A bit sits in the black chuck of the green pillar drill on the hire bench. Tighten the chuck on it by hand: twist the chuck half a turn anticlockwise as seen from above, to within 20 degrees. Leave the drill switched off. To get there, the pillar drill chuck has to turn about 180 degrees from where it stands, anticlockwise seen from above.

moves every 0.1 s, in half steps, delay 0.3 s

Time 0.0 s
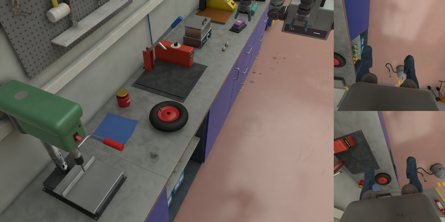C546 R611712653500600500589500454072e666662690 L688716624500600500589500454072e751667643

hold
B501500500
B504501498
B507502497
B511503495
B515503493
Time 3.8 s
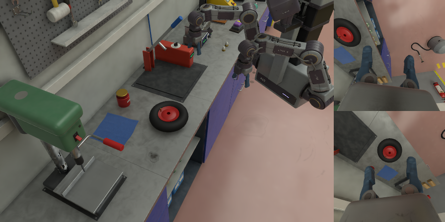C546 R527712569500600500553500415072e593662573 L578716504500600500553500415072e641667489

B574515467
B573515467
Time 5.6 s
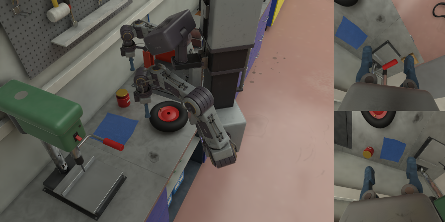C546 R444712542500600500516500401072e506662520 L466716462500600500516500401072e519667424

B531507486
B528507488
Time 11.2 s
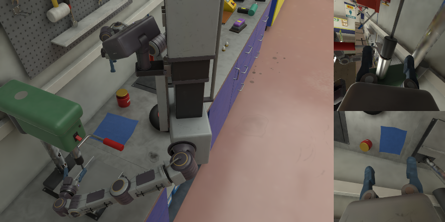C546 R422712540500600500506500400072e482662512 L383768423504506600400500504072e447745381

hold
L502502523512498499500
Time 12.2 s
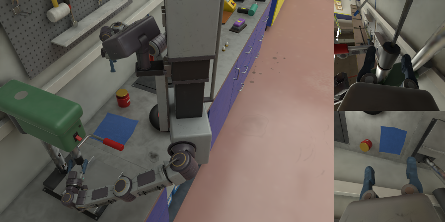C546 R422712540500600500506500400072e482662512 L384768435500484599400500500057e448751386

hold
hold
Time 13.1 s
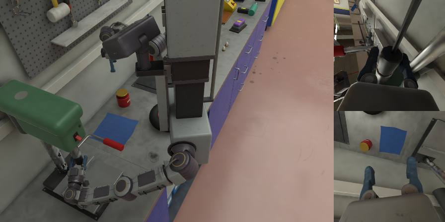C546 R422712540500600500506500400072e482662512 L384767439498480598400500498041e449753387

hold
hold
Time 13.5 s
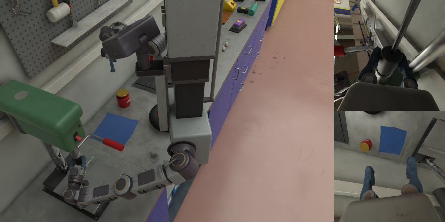C546 R422712540500600500506500400072e482662512 L384767439499480598400500499034e448752389

hold
L498502501500484500500
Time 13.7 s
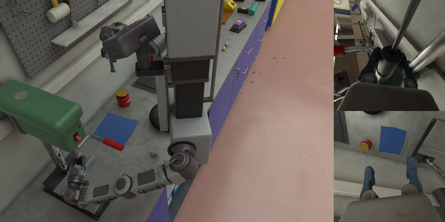C546 R422712540500600500506500400072e482662512 L384767439499480598400500499034e448752389

L497502500500468500500
L496500498500456500500
L496498495502452499500
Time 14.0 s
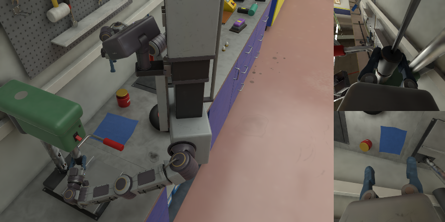C546 R422712540500600500506500400072e482662512 L384767439499480598400500499034e448752389

L498500494502452499500
L497500492502452499500
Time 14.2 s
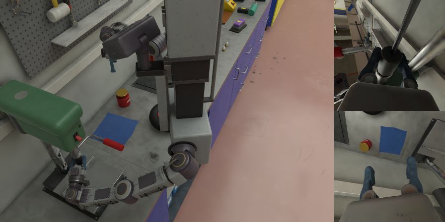C546 R422712540500600500506500400072e482662512 L384768439492481598400500491034e450754382

L497502492502452499500
L498502491500452500500
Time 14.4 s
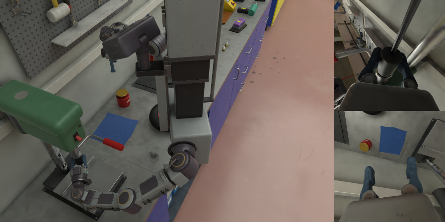C546 R422712540500600500506500400072e482662513 L383767439478481596403500478034e454754373

L498502491500452500500
L500502493500452500500
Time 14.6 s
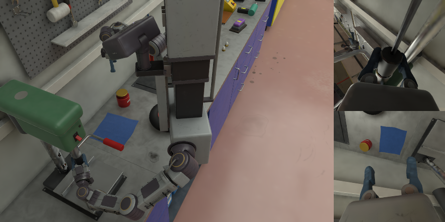C546 R422712540500600500506500400072e482662513 L382767439464480591407500464034e456755368

L500502493500452500500
L500502493500452500500
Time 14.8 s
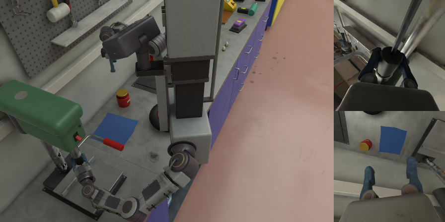C546 R422712540500600500506500400072e482662513 L382767439455480587411500454034e458755365

L501502492500452500500
L501502492502452499500
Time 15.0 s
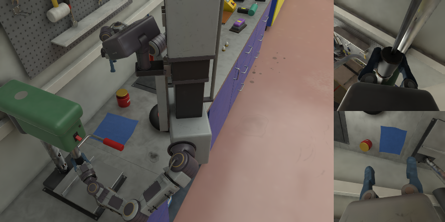C546 R422712540500600500506500400072e482662513 L381767439440480577421500439034e460756363

L501502492502452499500
L501502492502452499500
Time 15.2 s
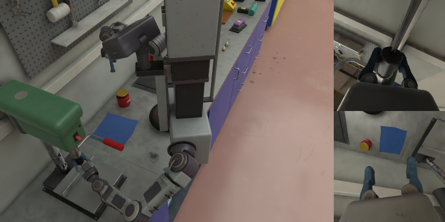C546 R422712540500600500506500400072e482662512 L380767438429480568431500428034e461757363

L502502493500452500500e506540548
L502502493500452500500
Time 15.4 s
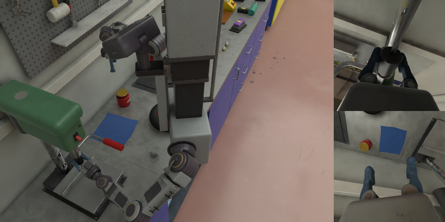C546 R422712540500600500506500400072e482662512 L380767438420480557442500419034e462759364

L502502493502450499500
L504502492502450499500
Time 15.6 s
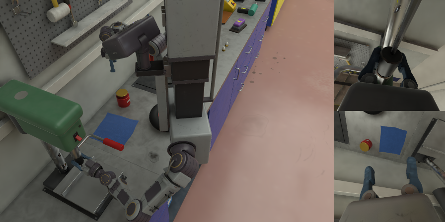C546 R422712540500600500506500400072e482662512 L380767437413480545454500411034e462762367

L504502492502450499500
L504500492502452499500e505532591
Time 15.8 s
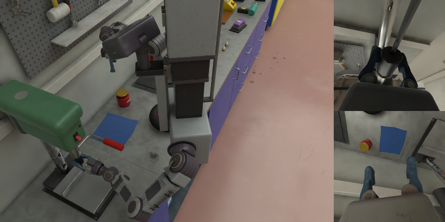C546 R422712540500600500506500400072e482662512 L380767436408480533467499406034e462765371

L505502494502458499500e509528586
L506502495502466499500
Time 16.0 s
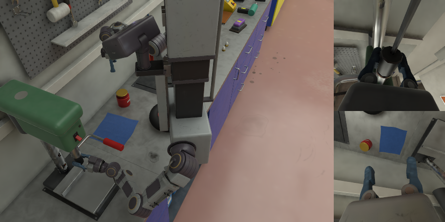C546 R422712540500600500506500400072e482662512 L379767436404480518481499402034e462768377

L506502498502478499500
hold
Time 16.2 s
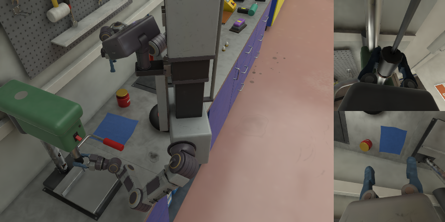C546 R422712540500600500506500400072e482662512 L379767435402480504496499400034e462771385

hold
hold
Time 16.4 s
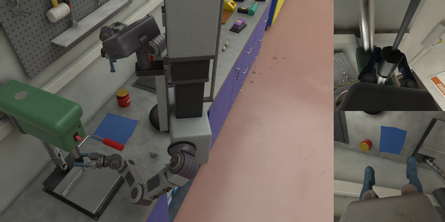C546 R422712540500600500506500400072e482662512 L379767434402480494507500400034e463773391

L506502501501500502521
hold
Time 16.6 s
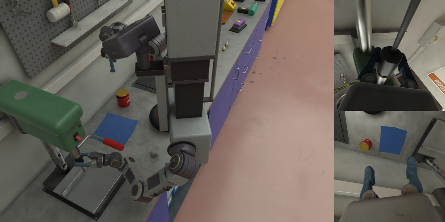C546 R422712540500600500506500400072e482662512 L379767434403480489511500401034e463773394

hold
L502500499500500500500
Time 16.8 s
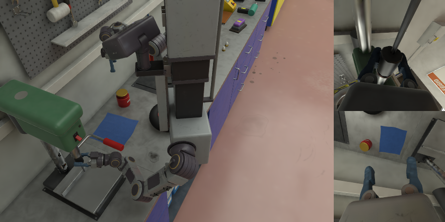C546 R422712540500600500506500400072e482662512 L379767434403480489511500401034e463773395

hold
hold
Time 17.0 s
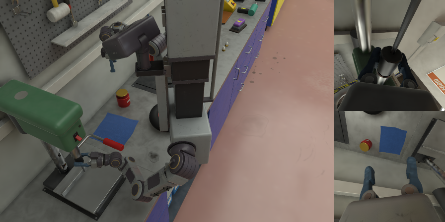C546 R422712540500600500506500400072e482662512 L380767434403480489511500401037e463773395

L500500500500502500500
L500500503500514500500
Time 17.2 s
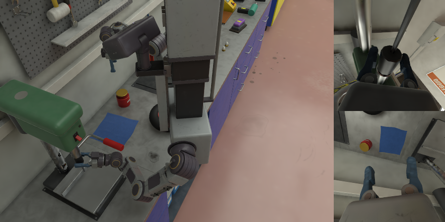C546 R422712540500600500506500400072e482662512 L380767434403480489511500401053e463773395

L499500506500530500500
L499500506500544500500
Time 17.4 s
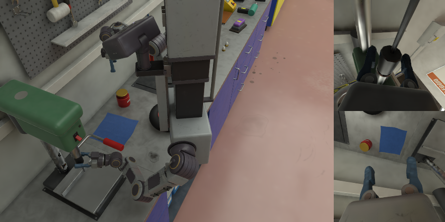C546 R422712540500600500506500400072e482662512 L380767434403480489511500401055e463773394

L499500506500550500500
L500502507500550500500
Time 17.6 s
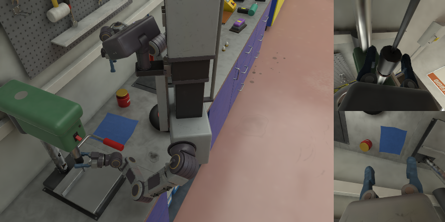C546 R422712540500600500506500400072e482662512 L380767434403480489511500401055e463773393

L502502506500552500500e505470416
L502502506499552498500
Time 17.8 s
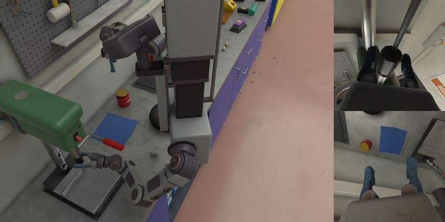C546 R422712540500600500506500400072e482662513 L380767435402480502498500400055e463772387

L504500505499552498500
L504500505500552500500
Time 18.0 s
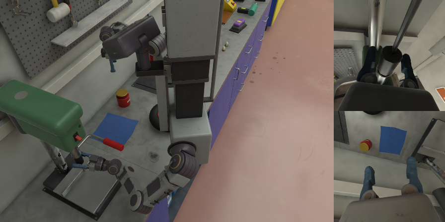C546 R422712540500600500506500400072e482662513 L380767436403479516484500401055e462769379

L504500505500552500500
L504502505500552500500
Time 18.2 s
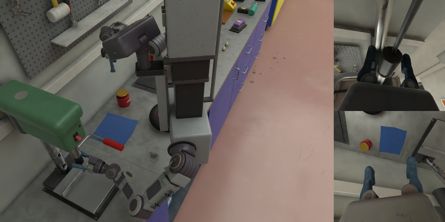C546 R422712540500600500506500400072e482662513 L380767436407479530470500405055e463767373

L504500505499552498500
L504500505499552498500
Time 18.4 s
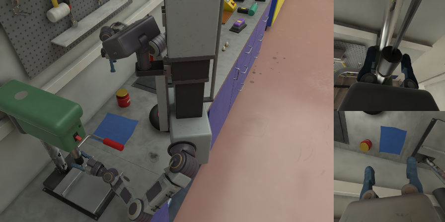C546 R422712540500600500506500400072e482662513 L380767437412479543456500410055e463764368

L505500506499552498500
L505502504500550500500
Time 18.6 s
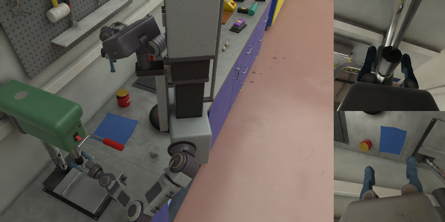C546 R422712540500600500506500400072e482662512 L381767437420479556443500418055e463761364

L505502504500550500500
L507500502500544500500
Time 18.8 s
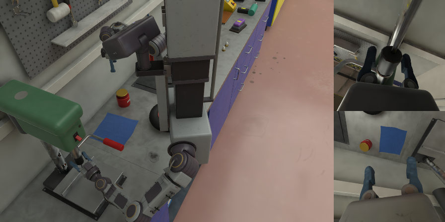C546 R422712540500600500506500400072e482662512 L381767438429479567432500427055e462758363

L506500501500536500500
L503500500500522500500
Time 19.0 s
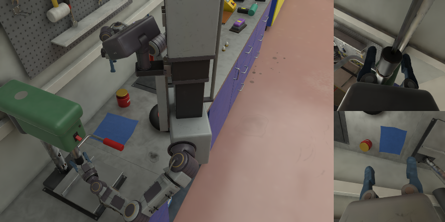C546 R422712540500600500506500400072e482662512 L381767438439480577422500438055e460756363

hold
hold
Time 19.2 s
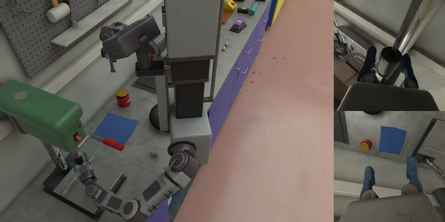C546 R422712540500600500506500400072e482662512 L382768438451479584414500449055e459755364

L500500500498502501460
L500500500498500501460
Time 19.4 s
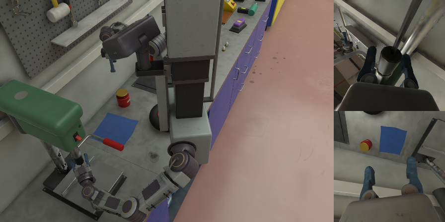C546 R422712540500600500506500400072e482662512 L382768438458479588410501457055e458755366

L500500500500500500460
L500500500500500500460
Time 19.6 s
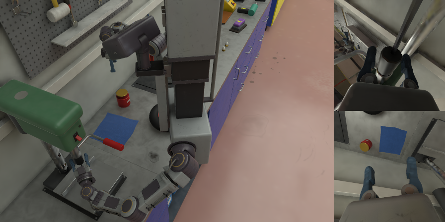C546 R422712540500600500506500400072e482662512 L382768438459479589409500458055e457755366

L500500500500500500460
L500500500500500500462
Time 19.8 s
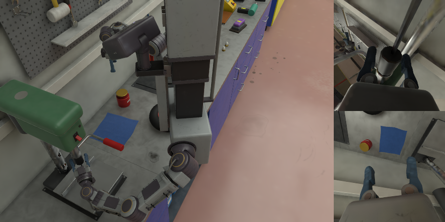C546 R422712540500600500506500400072e482662512 L382768438459480589409500459053e457755366

hold
hold
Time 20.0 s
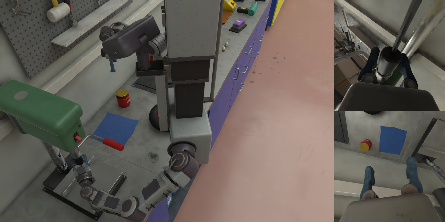C546 R422712540500600500506500400072e482662512 L382768438459480589409500458038e457755366

hold
hold
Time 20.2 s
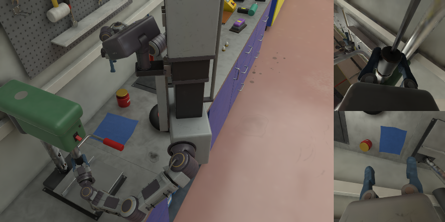C546 R422712540500600500506500400072e482662512 L382768438459480589409500458035e457755366

L501500502500498500500
L500500500500486500500e512506486
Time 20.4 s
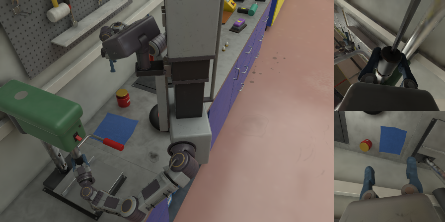C546 R422712540500600500506500400072e482662512 L382768438459480589409500458034e457755366

L497500500500470500500
L496498498500458500500
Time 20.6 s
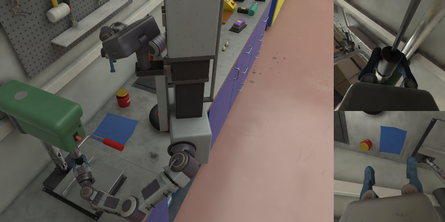C546 R422712540500600500506500400072e482662512 L382768438459480589409500458034e457755366

L495498496500452500500
L496498495500452500500
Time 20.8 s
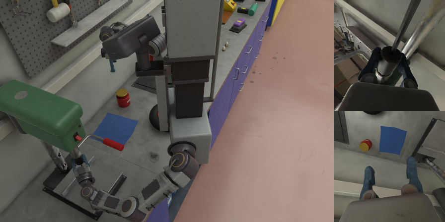C546 R422712540500600500506500400072e482662512 L382768438457480588410500456034e458755365

L496498495500452500500
L496498495502452499500
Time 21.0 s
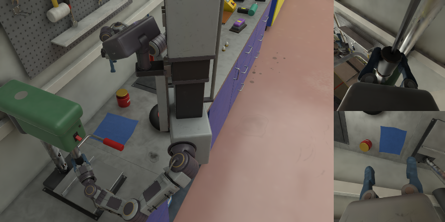C546 R422712540500600500506500400072e482662513 L382768438447480582416500446034e459756363

L496498495503450500500e513534520
L496498495501450502500
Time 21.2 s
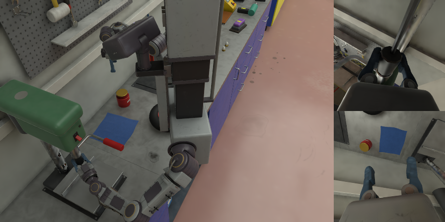C546 R422712540500600500506500400072e482662513 L381768438436480574425500434034e461757362

L498498494500450500500
L498498494502452499500
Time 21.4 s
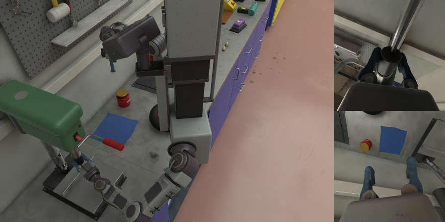C546 R422712540500600500506500400072e482662513 L381768437426480564435500424034e462758363

L498498494502452499500
L498498494503450500500
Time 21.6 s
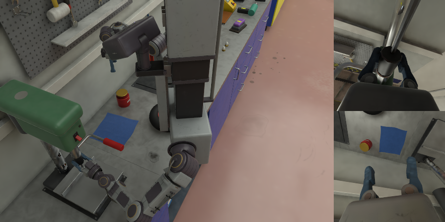C546 R422712540500600500506500400072e482662512 L381768437417480552447500415034e463761365

L498498494501450502500e501538579
L500498493501450502500
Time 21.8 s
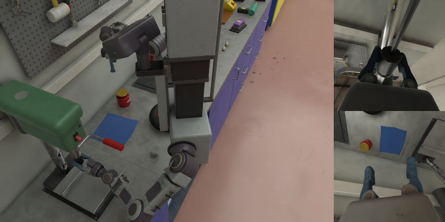C546 R422712540500600500506500400072e482662512 L380768436410480540460500408034e463764368

L500498493502452499500
L501498494502456499500
